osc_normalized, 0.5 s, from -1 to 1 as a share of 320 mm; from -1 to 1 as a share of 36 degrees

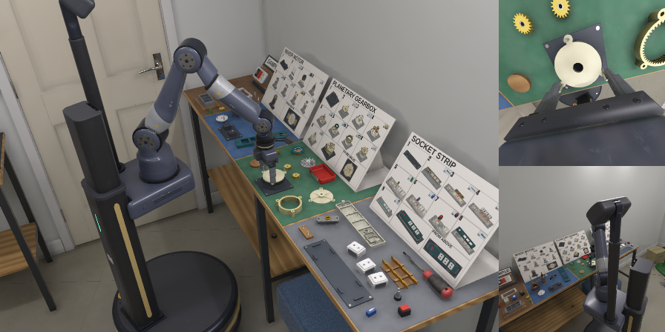R 345 -324 60, 1 1 -100, -31 -95 -1, 86. Base. Camera -597 -1481 1088, 50 67 -55, 77 -64 -8

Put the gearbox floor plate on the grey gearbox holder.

[-0.006, 0.000, -0.018, 0.000, 0.000, 0.000, -0.38, 0.000, 0.000, 0.000]
